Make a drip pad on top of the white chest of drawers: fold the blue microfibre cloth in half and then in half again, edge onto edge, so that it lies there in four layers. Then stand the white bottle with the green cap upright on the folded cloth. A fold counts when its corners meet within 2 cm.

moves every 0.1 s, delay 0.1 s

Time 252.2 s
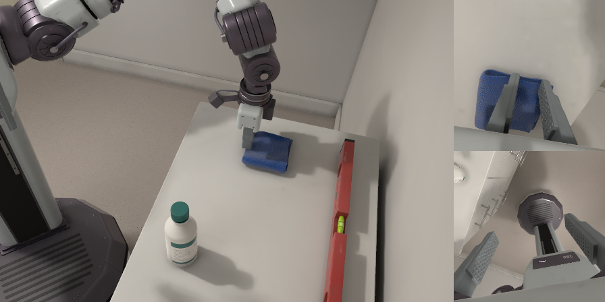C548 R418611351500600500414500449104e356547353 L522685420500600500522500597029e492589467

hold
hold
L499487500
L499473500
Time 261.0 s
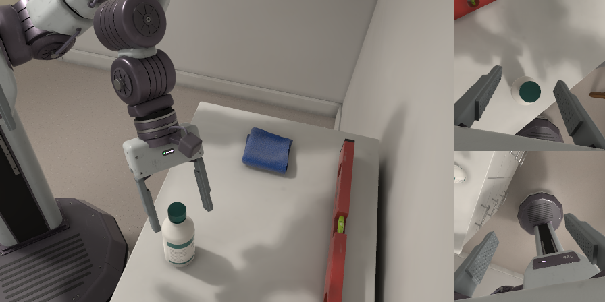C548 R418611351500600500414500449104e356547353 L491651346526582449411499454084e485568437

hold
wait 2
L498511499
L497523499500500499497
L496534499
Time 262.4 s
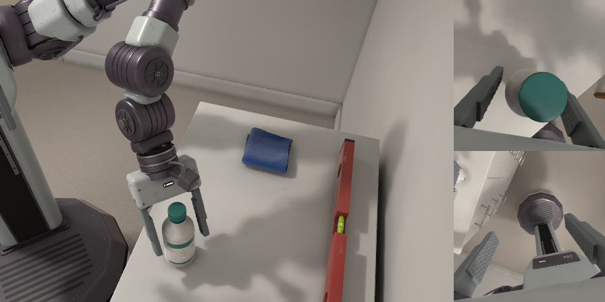C548 R418611351500600500414500449104e356547353 L490669345526582449411500454076e490576429

L499499501500500500460
L499499500500500499460
L499499500500500499460
L498499500500500500460
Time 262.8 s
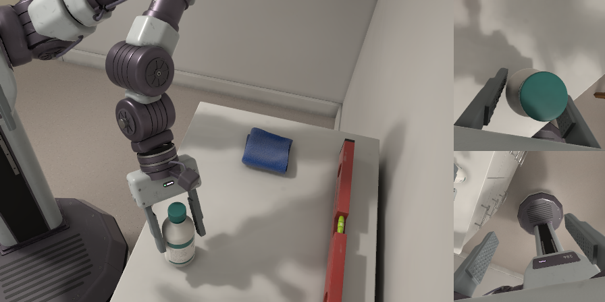C548 R418611351500600500414500449104e356547353 L490669345526582449411500454058e490576429

L498499500500500500490
L499499500500500500490
L499499500500500500490
hold
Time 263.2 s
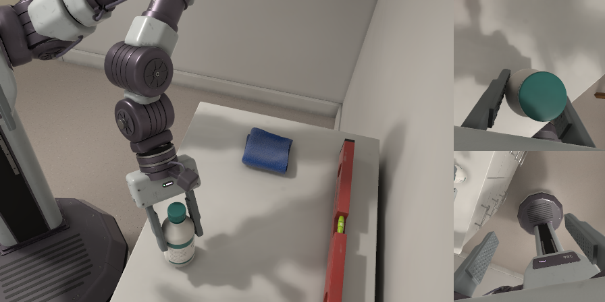C548 R418611351500600500414500449104e356547353 L490669345527582449411500454055e490576429

hold
L498488501
L498476501
L498467500
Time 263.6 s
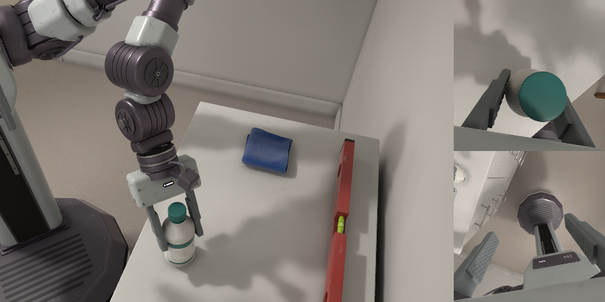C548 R418611351500600500414500449104e356547353 L490669345526582449411500454055e490575429

L498464500
L499465500
L499467500
L499479501
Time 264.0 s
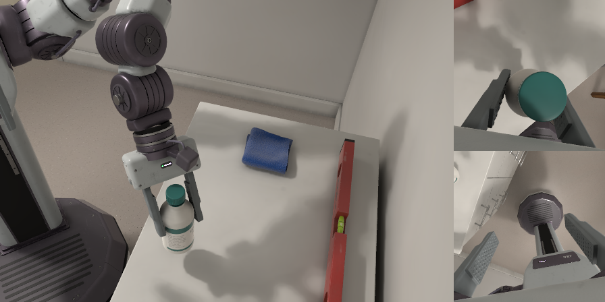C548 R418611351500600500414500449104e356547353 L490656345526582449411500454055e486569434

hold
hold
hold
hold
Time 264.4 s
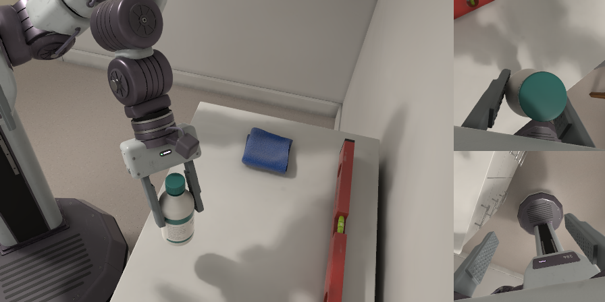C548 R418611351500600500414500449104e356547353 L490651345526582449411500454055e484567436

L505498510500498500500
L513498522500496500500
L521499535500494500500
L525499542500492499500e509519539
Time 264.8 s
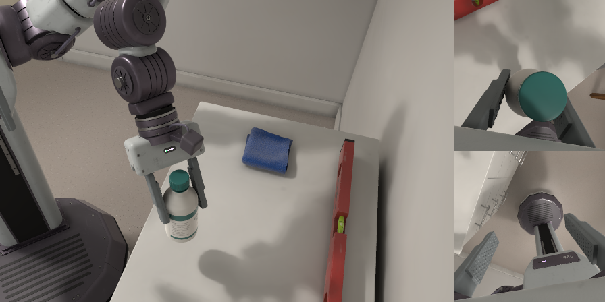C548 R418611351500600500414500449104e356547353 L492651348527582450412500452055e485568440

L528499545500491499500e508522541
L528499545500491500500
L528499545500491500500
L528499545500491500500
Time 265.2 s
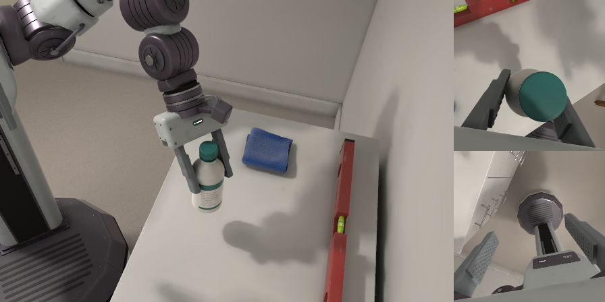C548 R418611351500600500414500449104e356547353 L504651365533582453418499443055e488576457

L529498546501490499500
L529498546501490499500
L529498546501491499500e497527532
L528499546500491500500e490518532
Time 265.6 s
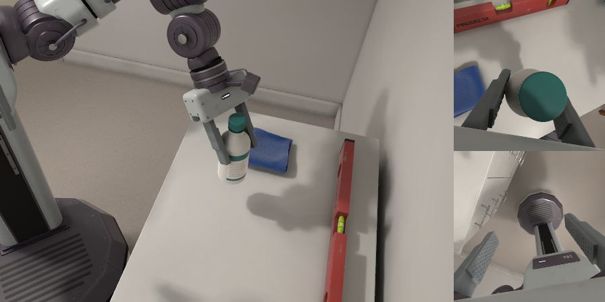C548 R418611351500600500414500449104e356547353 L516651382538582457426500433055e490588472

L528499546500491500500e484506530
L528499546501491499500e482500526
L525504543501491499500e485502521
L521510535500493499500e489508518
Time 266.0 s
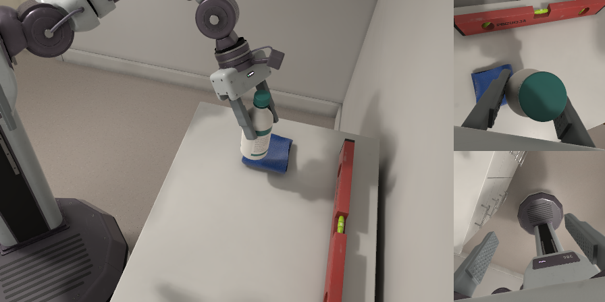C548 R418611351500600500414500449104e356547353 L528651399542582461434499425055e485593484

L513518523500495500500
L505521511
L500516503
hold
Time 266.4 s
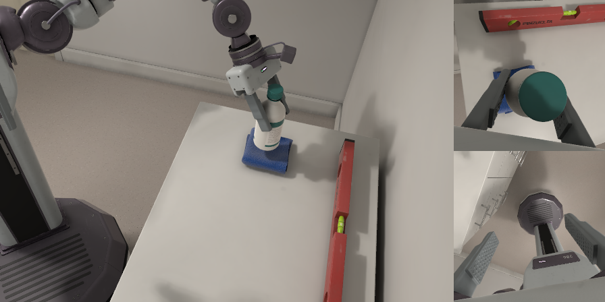C548 R418611351500600500414500449104e356547353 L535658408545582465439499421055e482597490

hold
L498498501
hold
hold
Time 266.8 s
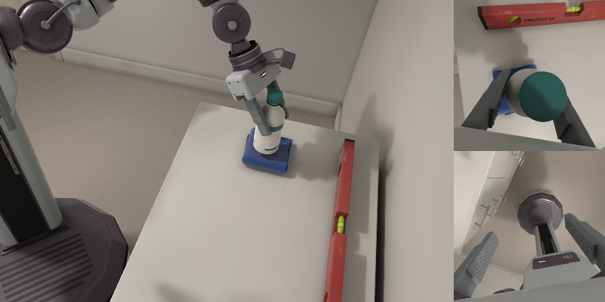C548 R418611351500600500414500449104e356547353 L535659408545582465439500421055e483597490

L499506500
L498513500
L498515500
L498511501
